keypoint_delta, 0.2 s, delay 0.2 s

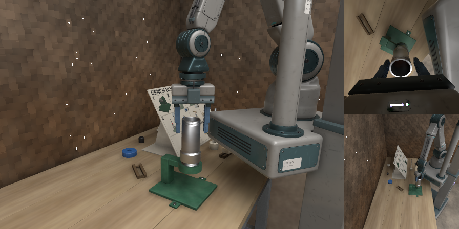R 55 190 618, 1 100 0, 100 -1 1, 66. Base. Camera 390, 0 24 97, 100 0 0

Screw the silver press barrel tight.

R500500500513501460490501544 B500500500
